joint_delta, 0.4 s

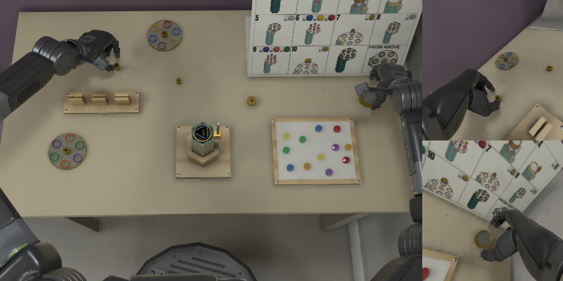R joints 80 38 -71 57 -114 54 -166, 700 -316 54, 0 0 -100, 100 9 0, 68, tips 15 5 124, 24 88 126, 6 88 125, -10 40 66, -22 39 60. L joints 106 58 -122 77 104 -28 14, 614 370 48, 2 -21 -98, -100 7 -3, 11, tips 15 -29 123, 15 -66 125, 6 -43 74, -10 -40 66, -21 -39 59. Torso joints 227. Base. Camera 139 -16 1091, 30 7 -95, 25 -97 1

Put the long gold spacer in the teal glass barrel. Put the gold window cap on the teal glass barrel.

R471489495477496463494501t500500500i500500500m500500500r500500499l500500500 L464488501480513529483504t500503501i500498501m500500501r500500501l500500501 T503 B500500500
